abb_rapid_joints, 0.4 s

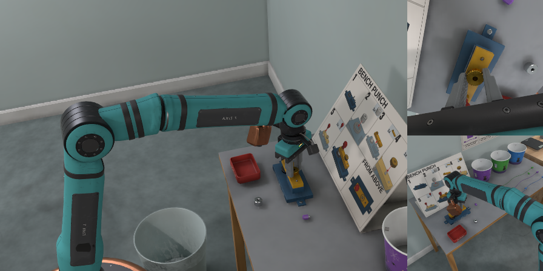R joints -31 10 96 0 75 -119, 650 356 71, 0 0 -100, -50 -87 0, 27. Camera 828 -880 1228, -26 73 -63, 96 25 -11
MoveAbsJ [-31.2,9.6,95.6,-0.2,74.6,-119.0], vmax, fine, tool0;
g_MoveTo 27.0;

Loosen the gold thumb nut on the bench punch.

MoveAbsJ [-31.2,9.7,95.7,-0.2,74.5,-165.8], vmax, fine, tool0;
g_MoveTo 0.0;
